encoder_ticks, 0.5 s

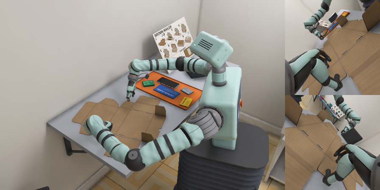R joints 61 50 -45 77 130 -82 -38, 558 -163 38, 0 11 -99, 3 99 11, 30, tips 13 10 91, 13 69 91, 5 37 63. L joints 61 51 -44 78 130 -83 -38, 556 167 39, -1 -11 -99, -3 99 -11, 30, tips 13 -10 91, 13 -68 91, 5 -37 62. Torso joints 205. Base. Camera 26 1156 1098, 27 -77 -59, -94 -33 0
2746,2619,1541,2927,3523,1111,1615,30,13,10,91,13,69,91,5,37,63,2743,2626,1543,2932,3528,1106,1616,30,13,-10,91,13,-68,91,5,-37,62,205,0,0,2048

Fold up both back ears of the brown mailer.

2744,2600,1541,2890,3510,1112,1588,30,13,10,91,13,69,91,5,37,62,2739,2607,1543,2897,3514,1108,1589,30,14,-9,90,13,-68,91,5,-37,62,205,0,0,2048
